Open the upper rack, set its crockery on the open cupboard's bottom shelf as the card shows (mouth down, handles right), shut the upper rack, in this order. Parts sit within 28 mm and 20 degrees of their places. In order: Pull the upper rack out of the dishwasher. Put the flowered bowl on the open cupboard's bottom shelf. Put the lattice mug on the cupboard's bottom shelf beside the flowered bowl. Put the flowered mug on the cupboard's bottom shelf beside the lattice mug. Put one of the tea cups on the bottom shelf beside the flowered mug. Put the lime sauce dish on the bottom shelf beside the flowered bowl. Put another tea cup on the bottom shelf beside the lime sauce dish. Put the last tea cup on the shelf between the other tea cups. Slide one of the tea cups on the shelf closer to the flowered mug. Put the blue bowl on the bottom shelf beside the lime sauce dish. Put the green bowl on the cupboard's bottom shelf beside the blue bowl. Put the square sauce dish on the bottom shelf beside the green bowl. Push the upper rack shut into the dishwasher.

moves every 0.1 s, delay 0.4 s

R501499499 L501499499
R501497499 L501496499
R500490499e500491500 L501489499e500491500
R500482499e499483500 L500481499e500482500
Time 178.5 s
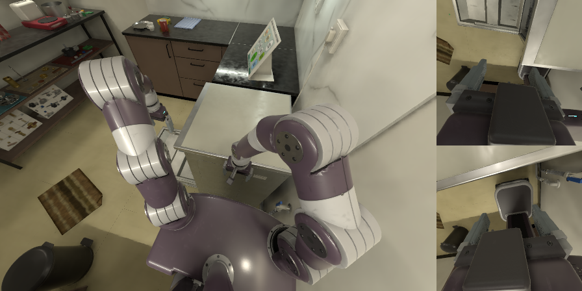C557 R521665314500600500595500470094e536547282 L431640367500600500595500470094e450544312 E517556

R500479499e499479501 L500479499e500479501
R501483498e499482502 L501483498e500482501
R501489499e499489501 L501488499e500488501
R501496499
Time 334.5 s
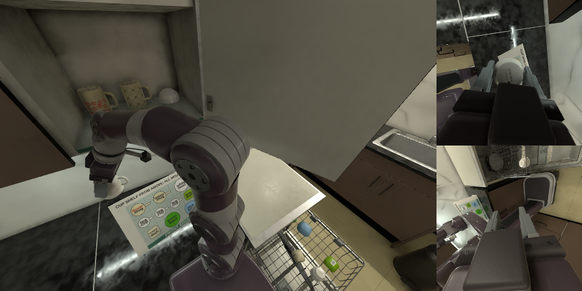C541 R625655185467571562534570438042e601567173 L412598315454588492483500599062e497538286 E560540

R500478501e500479500 L500479501e500480500
R500479501e500480500 L500479500e500480500
R500480501e500481500 L500480500e500480500
R500480500e500480500 L500480501e500480500
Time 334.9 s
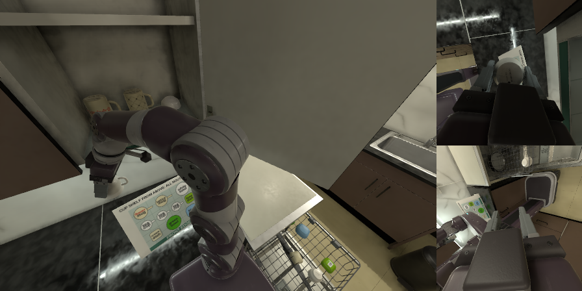C541 R625656185467571562534570438042e601567173 L412599315454588492483500599062e497538286 E560540

R500480500e500480500 L500480501e499480500
R500480500e500480500 L500480501e500480500
R500479501e500479500 L500479500e500480500
R500480501e500480500 L500480500e500480500
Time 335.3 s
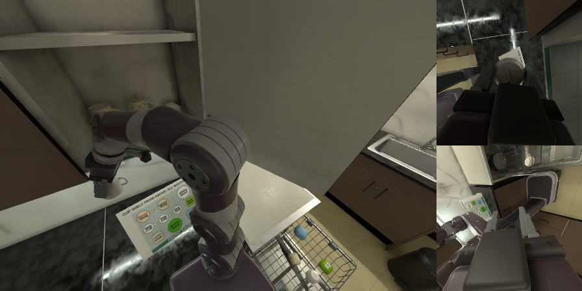C541 R625655185467571562534570438042e601567173 L412598315454588492483500599062e498538286 E560540

R500480501e500481500 L500480501e500480500
R500479500e500480500 L500479501e500480500
R500482500e501481499 L500482501e499480500
R500486501e502483499 L500486501e499480501
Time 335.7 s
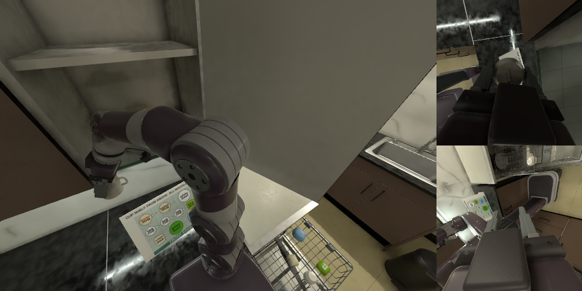C541 R625655185467571562535570438042e601567173 L412598315454588492483500599062e498538286 E560540

R500490501e502488499 L500490500e499485501
R500494500 L500494500e500493500
hold
hold
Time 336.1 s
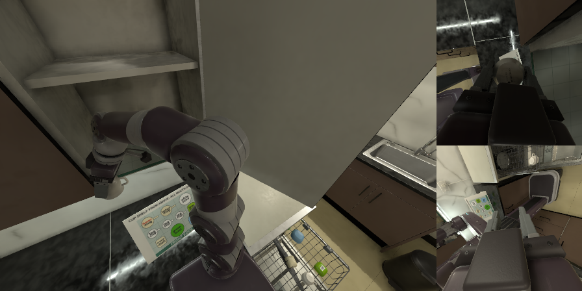C541 R625656185467571562535570438042e601567172 L412599315454588492483500599062e497539286 E560540

L500496509499501500500
L498494517
L491495526
L485498533500501500500
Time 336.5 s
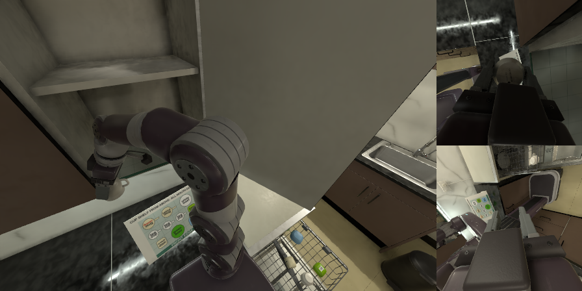C541 R625658184467571562534570438042e602567172 L412600315454588492483500599062e497537286 E560540

L482499536
L480500538
L479500537
L480500537
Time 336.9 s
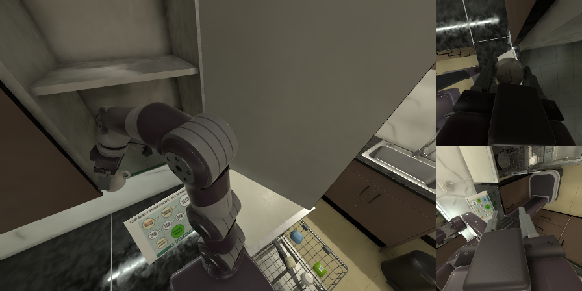C541 R625657185467571562534570438042e601567172 L410599324454588492484501599062e493538289 E560540

L481500535
L481500534
L483500530
L486500526
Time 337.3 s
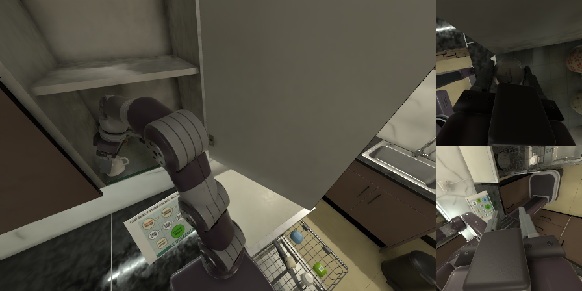C541 R625657184467571562534570438042e602567172 L401599340455589492484501599062e482542300 E560540

L488500522
L490501518
L492502516
L493503513
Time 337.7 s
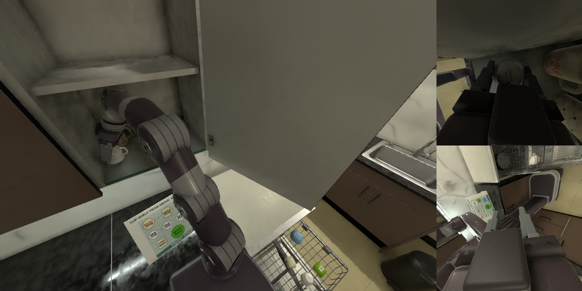C541 R625657184467571562534570438042e602567172 L394599354455589492484501599062e472549311 E560540

L495504509
L498504504
L500502501
hold
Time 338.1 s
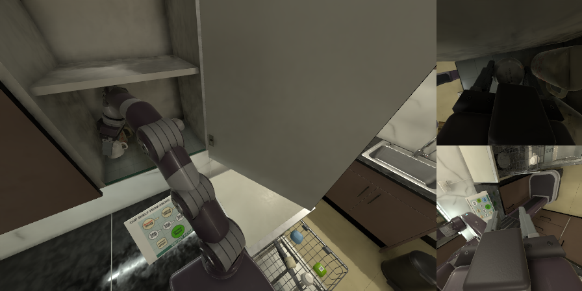C541 R625657184467571562534570438042e602567172 L389600362454589492485501599062e465556319 E560540

hold
hold
hold
L501499499
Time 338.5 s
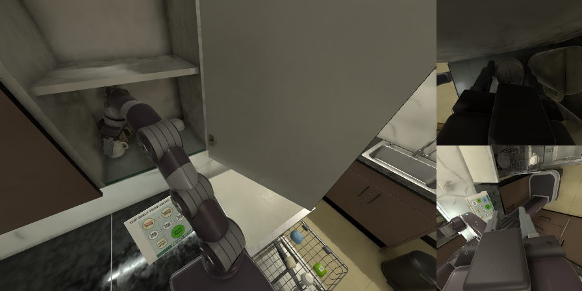C541 R625657184467571562535570438042e602567172 L388602364454588492485501599062e464559321 E560540

L502499499
hold
hold
hold
L500500499
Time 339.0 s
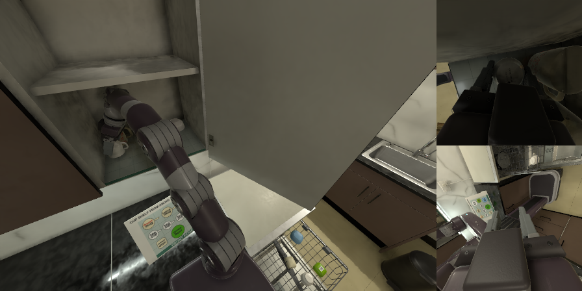C541 R625657184467571562535570438042e602567172 L388602364454588492485501599062e464558321 E560540

L500502499501500501500
L500503499
L500503499
L500504499
L501505499
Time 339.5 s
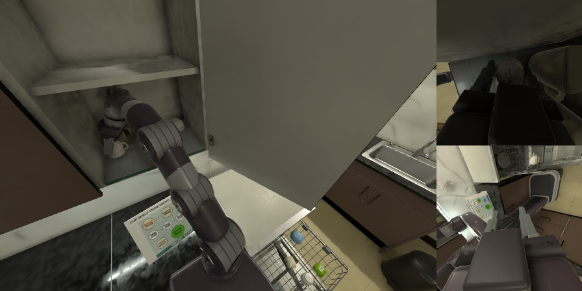C541 R625657184467571562535570438042e602567172 L388602363454588492485501599062e464558321 E560540

L501504500
L501499500
hold
hold
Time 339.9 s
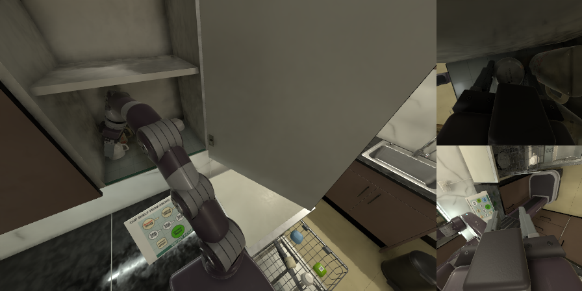C541 R625657184467571562535570438042e602567172 L388604363453588493485500599062e464557320 E560540

hold
hold
hold
L501499499500500500516
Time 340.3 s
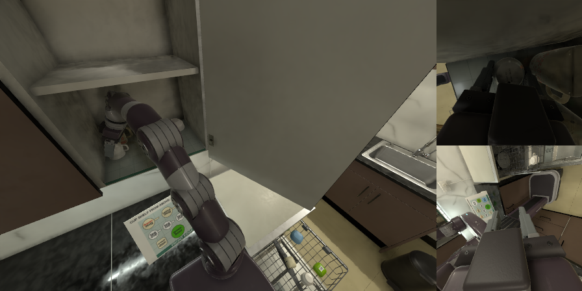C541 R625657184467571562534570438042e602567172 L388604363453588493485500599062e464557320 E560540

hold
L500500500
hold
hold
hold
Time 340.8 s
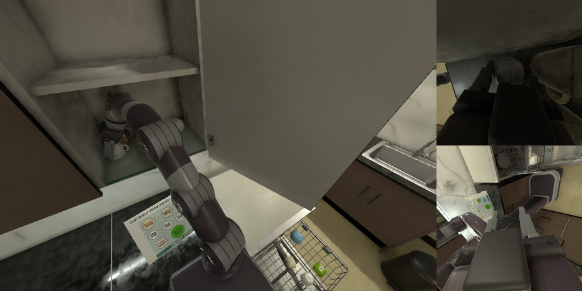C541 R625657184467571562535570438042e602567172 L388604363453588493485500599078e465557320 E560540

L501498500
L503494500
L506490500
L509487499
L510485497
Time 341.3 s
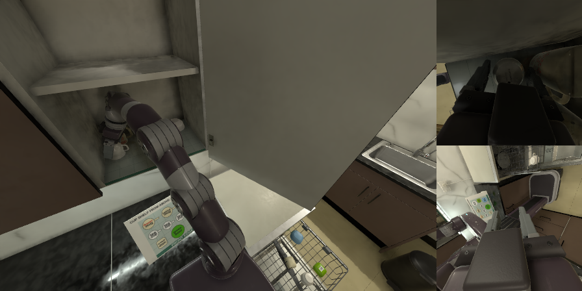C541 R625657184467571562535570438042e602567172 L388604363453588493485500599078e464557320 E560540

L513486489
L517491480
L520494470
L522497463
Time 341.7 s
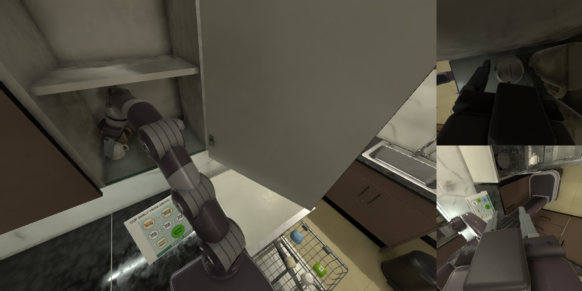C541 R625657184467571562535570438042e602567172 L390601363453588493485500599078e466556319 E560540

L523498459499500499500
L522498460
L522499461
L522500461
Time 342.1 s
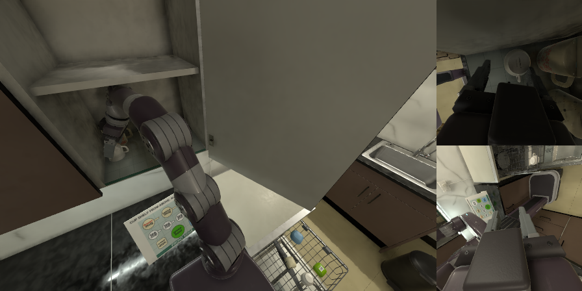C541 R625657184467571562535570438042e602567172 L397597355453588493485499599078e474548311 E560540

L521499461
L521499463
L518500469
L513500477
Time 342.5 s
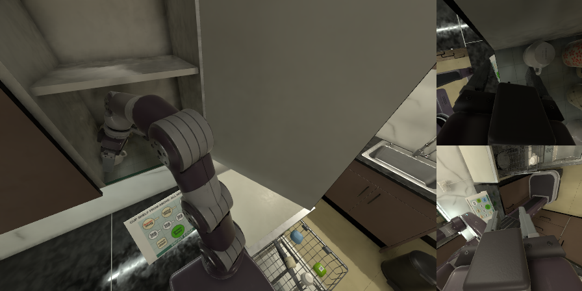C541 R625657185467571562535570438042e602567172 L407596338453588493485500599078e486540297 E560540

L506499488
hold
L499500502500500499500
hold
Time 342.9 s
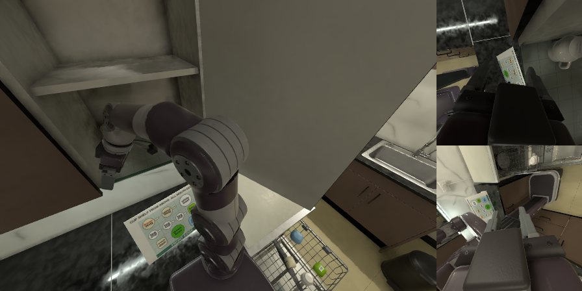C541 R625657185467571562534570438042e601567172 L416596321453588493485500599078e498537286 E560540

hold
hold
hold
hold
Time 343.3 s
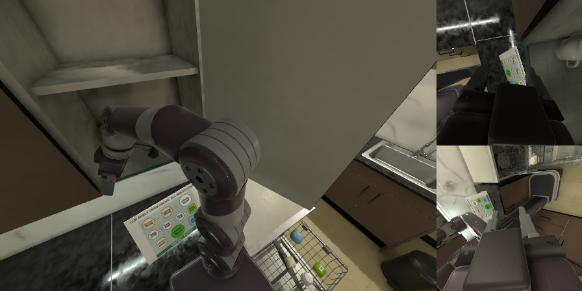C541 R625657184467571562534570438042e601567172 L417596318454588493485500599078e500537284 E560540

L499500501
hold
hold
L499500501
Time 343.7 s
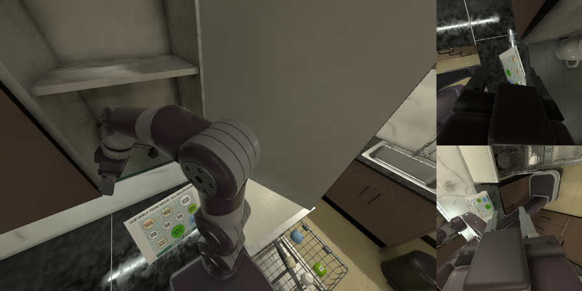C541 R625657184467571562534570438042e601567172 L417596318454588493485500599078e500537284 E560540

hold
B500497500
B500488500
B499476500
B499464500
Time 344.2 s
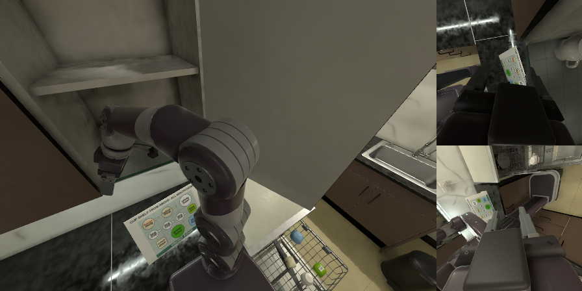C541 R625657184467571562534570438042e602567172 L417596318454588493485500599078e500537284 E560540

B499455500
B499448500
B499445500
B499444500
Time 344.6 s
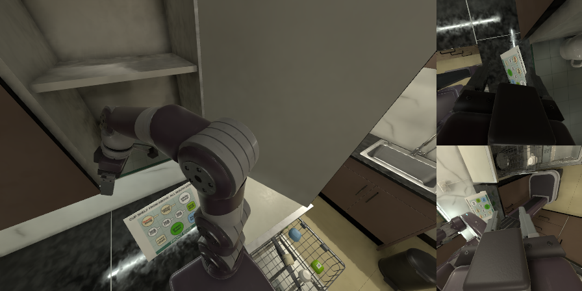C541 R625657183467572562535570437042e602567171 L418597317454589493485501599078e501537283 E560540

B499447500
B499453500
B499460500
B499470500
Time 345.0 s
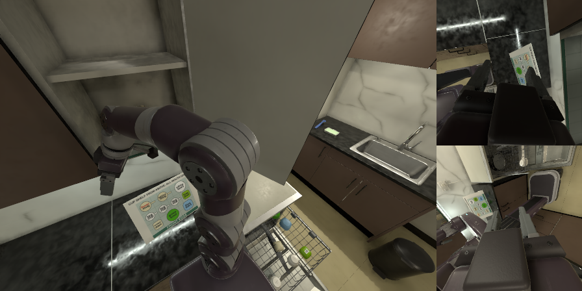C541 R625658185467571562534571438042e599567176 L417596318454588493485500599078e498537288 E560540

B500483500
hold
hold
hold
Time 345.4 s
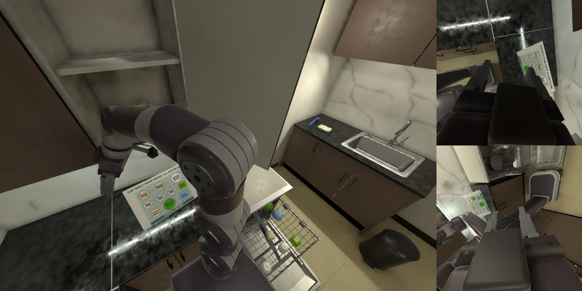C540 R624658185467571562534571438042e600567175 L417596319454588493485500599078e498537288 E560540

hold
hold
hold
hold
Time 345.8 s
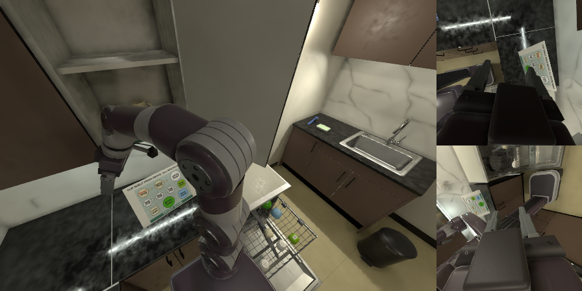C541 R625657185467571562535570438042e601566173 L417597319454588493485500599078e499537285 E560540

hold
hold
hold
R499500501 L499501501
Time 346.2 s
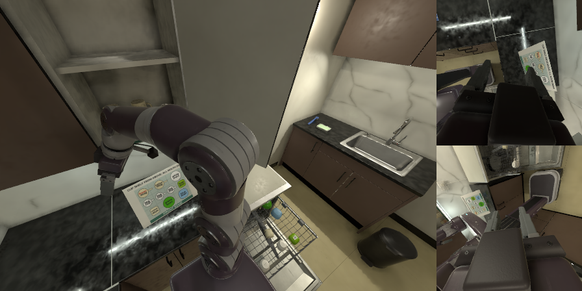C541 R625657185467571562534570438042e601567173 L417596318454588493485500599078e500537285 E560540

R500504500e500504500 L500504500e500504500
R500508500e500508500 L501507500e500508500
R500510500e500511500 L501510500e500512500
R500513500e500514500 L500513501e500514500
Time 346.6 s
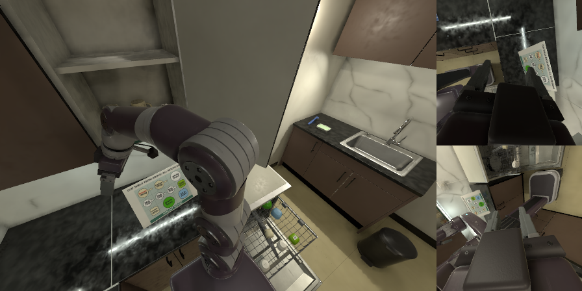C541 R625657184467571562535570438042e602567172 L417596318454588493485500599078e500537284 E560540

R500516501e500518500 L499517501e500517500
R500519501e500520500 L499520501e500519500
R500522501e501521500 L500522501e500520500
R500525501e502523499 L500525501e500520500
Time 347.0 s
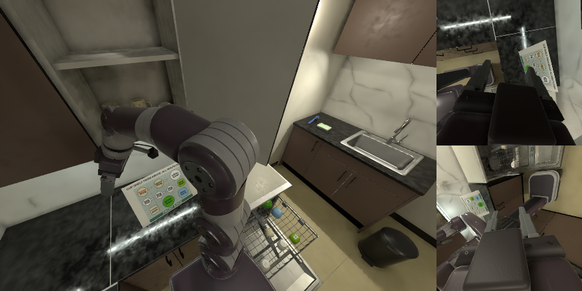C541 R625658184467571562535570438042e602566172 L417596318454588493485500599078e500536285 E560540

R500522501e501521500 L500522500e500520500
R500519500e500519500 L500520500e500520500
R499518500e499519500 L500519501e500520500
R499519501e499520500 L500519501e500520500
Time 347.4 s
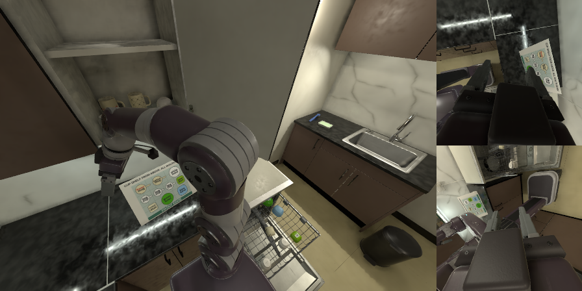C541 R625659184467571562534570438042e602567172 L417598318454588493485500599078e500536284 E560540

R500519501e500520500 L499519501e500520500
R500520501e500520500 L499520501e500520500
R500520501e500520500 L500521501e500520500
R500519500e500520500 L500520500e500520500
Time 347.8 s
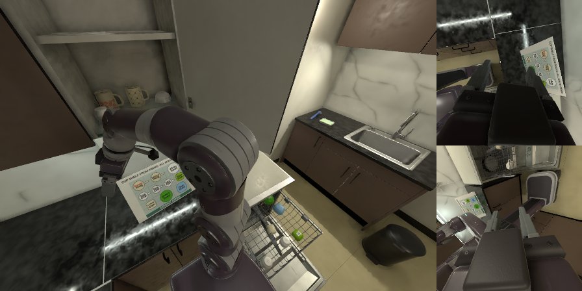C541 R625659184467571562534570438042e602567172 L417598318454588493485500599078e500536285 E560540

R500520500e500520500 L500520500e500520500
R500519500e500520500 L500519501e500520500
R499518501e500519500 L500519501e500520500
R499520501e500520500 L500520501e500520500
